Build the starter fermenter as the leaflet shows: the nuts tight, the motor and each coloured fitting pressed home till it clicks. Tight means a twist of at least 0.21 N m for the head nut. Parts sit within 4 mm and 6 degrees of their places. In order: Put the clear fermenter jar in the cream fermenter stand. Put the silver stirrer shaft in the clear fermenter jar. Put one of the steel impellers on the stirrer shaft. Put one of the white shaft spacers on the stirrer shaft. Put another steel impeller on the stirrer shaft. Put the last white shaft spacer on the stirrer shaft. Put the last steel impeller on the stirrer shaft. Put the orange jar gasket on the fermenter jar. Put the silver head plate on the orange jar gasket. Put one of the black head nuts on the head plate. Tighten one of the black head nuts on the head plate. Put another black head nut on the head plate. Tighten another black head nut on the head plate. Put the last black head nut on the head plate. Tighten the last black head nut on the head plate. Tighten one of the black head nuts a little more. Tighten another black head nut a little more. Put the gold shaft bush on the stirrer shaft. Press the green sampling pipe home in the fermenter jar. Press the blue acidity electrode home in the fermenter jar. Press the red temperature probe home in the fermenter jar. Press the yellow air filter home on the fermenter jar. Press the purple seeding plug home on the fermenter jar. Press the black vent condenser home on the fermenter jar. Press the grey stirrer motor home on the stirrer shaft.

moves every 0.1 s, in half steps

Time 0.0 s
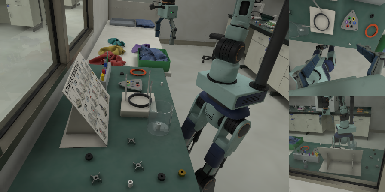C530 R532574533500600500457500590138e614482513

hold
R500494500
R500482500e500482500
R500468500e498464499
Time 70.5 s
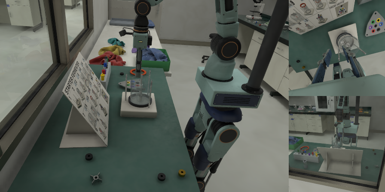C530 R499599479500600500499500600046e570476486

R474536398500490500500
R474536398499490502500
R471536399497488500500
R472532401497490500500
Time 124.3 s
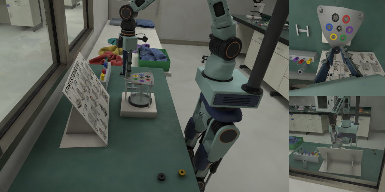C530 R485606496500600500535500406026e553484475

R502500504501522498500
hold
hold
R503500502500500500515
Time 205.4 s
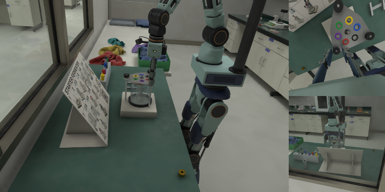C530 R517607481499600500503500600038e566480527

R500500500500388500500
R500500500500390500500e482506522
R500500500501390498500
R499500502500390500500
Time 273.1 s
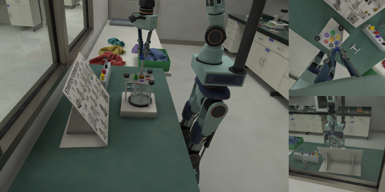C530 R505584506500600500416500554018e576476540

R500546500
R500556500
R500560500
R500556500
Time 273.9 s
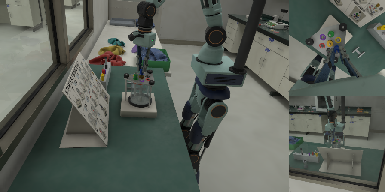C530 R505604506500600500416500554018e564480542

R498514499
R498508499
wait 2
R499502502
R499500502
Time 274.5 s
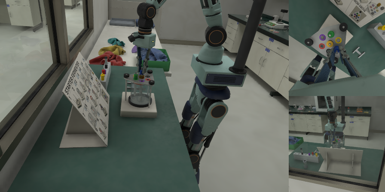C530 R505605505500600500416500554017e563481542

R499498502
R500496500
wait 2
R500498500
R500500500500502500515
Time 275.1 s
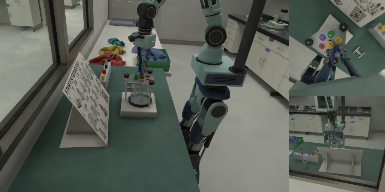C530 R505605505500600500416500554018e563481542

R500500500500502500508
hold
hold
hold
hold
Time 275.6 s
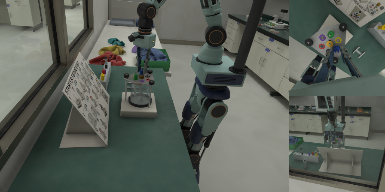C530 R505605505500600500416500555026e563480542

R502478501
R500454503
R491438509500498500500
R478438517498496499507
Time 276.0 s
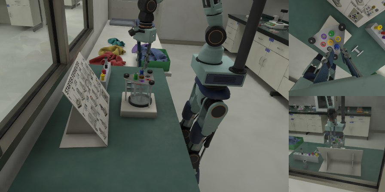C530 R504596506499600500416500554026e569478541

R450466536498496499500e487508522
R427500551500494500500e450524533
R413522561500492500500
R413528563500492500500
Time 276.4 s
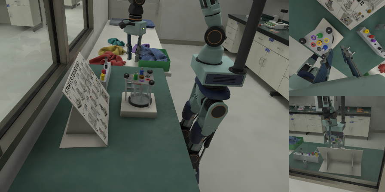C530 R490594516500600499414500551033e561482547

R418528560500494500500
R419528558502494501500
R418528560500492503500
R419528562500492503500
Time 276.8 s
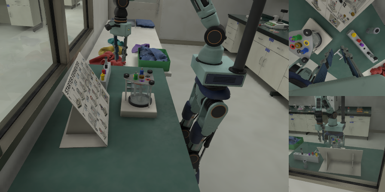C530 R472600529501600499411501546033e547492554

R418530564502494501500
R413532563502494501500
R421536556500494503500
R435540547500494503500
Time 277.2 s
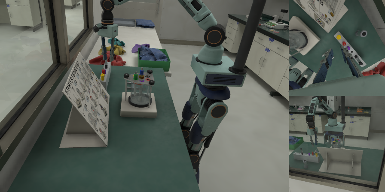C530 R454607543501600499409501541033e534505559

R459540530
R479536512500498503500
R492520504500498503500
hold
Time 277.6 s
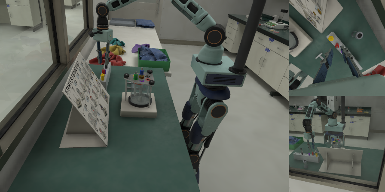C530 R449614547501600499408501539033e529512561

hold
hold
R500522500
R500544500
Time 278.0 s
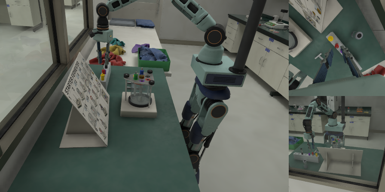C530 R449615547500600500408500539033e529512561

R500552500
R500542500
R500530500
R500520500
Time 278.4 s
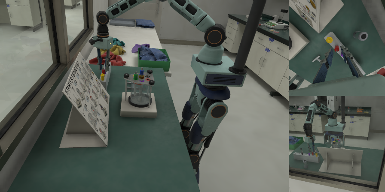C530 R449625547500600500408500539033e526516561

R500508500
hold
R500500500
R500500500500500500467
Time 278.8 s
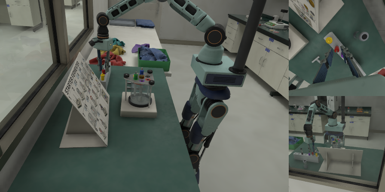C530 R449626547500600500408500539033e526517561

hold
hold
hold
hold
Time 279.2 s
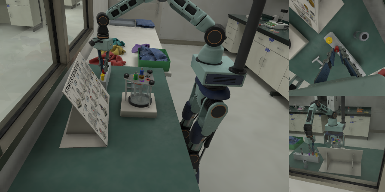C530 R449626547500600500408500539018e526517561

hold
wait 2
R501478498
R501456498
R501440498
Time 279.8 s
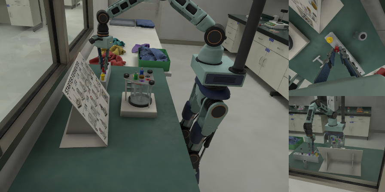C530 R449621547500600500408500539018e528514561

R500438497
R500436497
R503432495
R510422493500492500500e523470502
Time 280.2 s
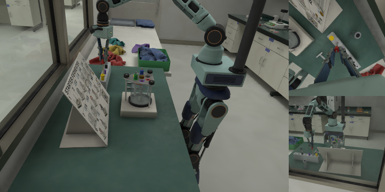C530 R449607546500600500408500539018e531509560

R517412490500486500500
R532412476500482500500
R549420456498478499500
R562432448501476498500
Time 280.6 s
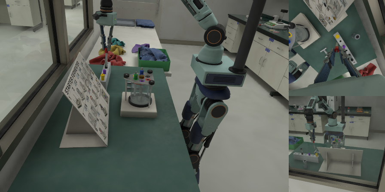C530 R456589541499600499404499526018e540499559

R568444445501476498500
R571456438500476497500
R574464435500476497500
R576468434500478497500
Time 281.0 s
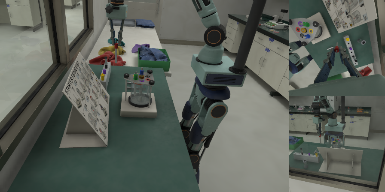C530 R471578528499600500400499508018e553488554

R582466433498478499500
R581464435498476499500
R577464437500476497500
R575470436500478497500
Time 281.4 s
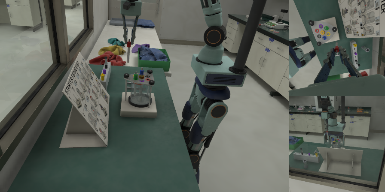C530 R488571514499600500400499491018e567480548

R578478432500478497500
R580486432500476500500
R578498435500476500500
R567526444500478497500
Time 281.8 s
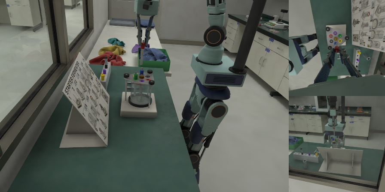C530 R506568499499600500404499473018e580475541

R552550458500480497500
R530554475498486499500
R513544489498492499500
R502524497
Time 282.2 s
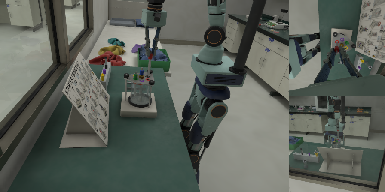C530 R513578493500600500407500463018e579475540

hold
R500500500
hold
R499502502
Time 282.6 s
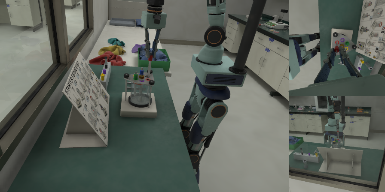C530 R513579493501600500407500463018e579475540

R499510502
R498520503
R498524503e486504510
R499524502e486504510
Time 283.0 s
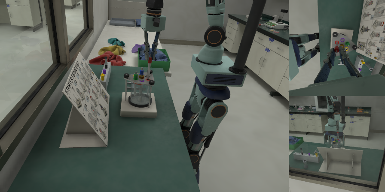C530 R513583493501600500407501463018e576476541

R501534498499500502500e480506508
R501546498e471508506
R501554498e465512504
R500554500e464514502
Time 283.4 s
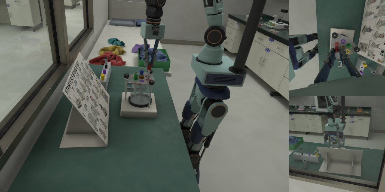C530 R513592493500600500407500463018e570478543

R498554499
R498548499
R500536497
R501522498
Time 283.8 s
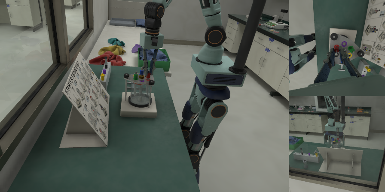C530 R513603493500600500407500463018e563481543

R501516498
R498514499
R498508499
hold
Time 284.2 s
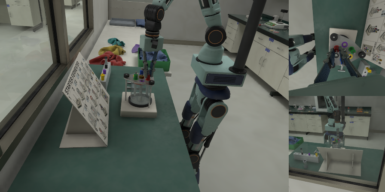C530 R513605493500600500407500463018e561481543

hold
R500504500
R500502500
R500498500
R500496500
hold
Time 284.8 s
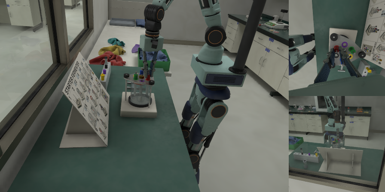C530 R513605493500600500407500463018e562481543

hold
hold
R500498500500500500515
R500500500500500500508
hold
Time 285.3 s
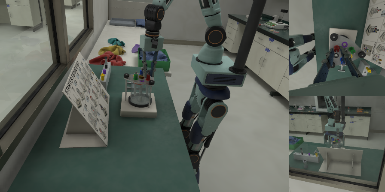C530 R513605493500600500407500463026e562481543

hold
hold
hold
R503476500
R502450501
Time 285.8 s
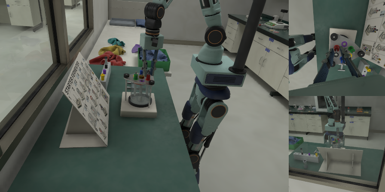C530 R513601493500600500407500463026e563481543

R494434505500506500500
R477434511500512500512
R450456528501520498500
R426486548501526498500
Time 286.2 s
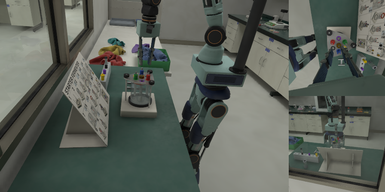C530 R506590497500600500404500473037e569478543

R415514557500530497500
R414526559500532500500
R417532558502530501500
R417534558500530503500
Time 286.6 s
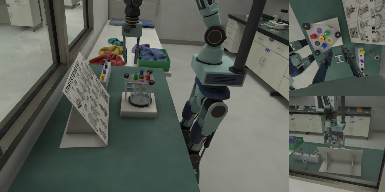C530 R487595510501600500400501496038e556485548

R414532559499530502500
R412528562500532503500
R411526559502532501500
R413528556502530501500
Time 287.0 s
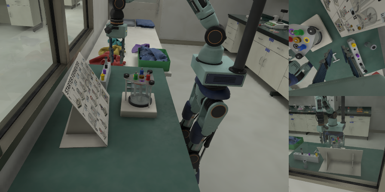C530 R468601523501600499402501520038e544494552

R414532552500530503500
R415538550500530503500
R426548545500528503500
R442556537500526503500
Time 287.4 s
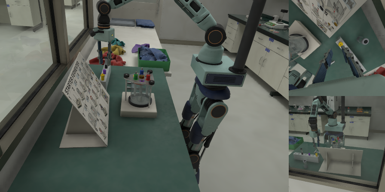C530 R451611534501600499409501541038e531507554

R464552523500520503500e470544508
R484542508500510503500
R496524502
hold
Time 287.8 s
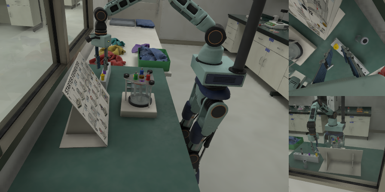C530 R448618536500600500412500547038e526514555

hold
R500500500
R500504500
R501522498
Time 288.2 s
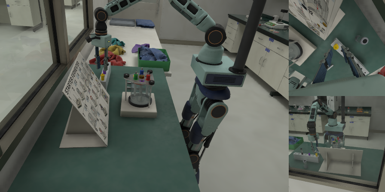C530 R448619536500600500412500547038e527513555

R502540497
R502544497
R501540498
R503530500
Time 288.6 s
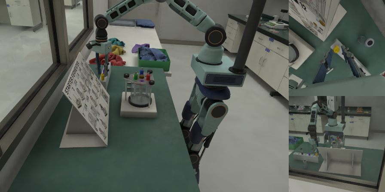C530 R448628536500600500412500547038e524517555

R503520500
hold
hold
R500500500
R500500500500500500462
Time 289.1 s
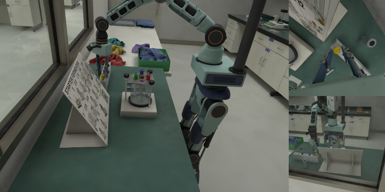C530 R449629536500600500412500547038e524518555

hold
R500500500
hold
hold
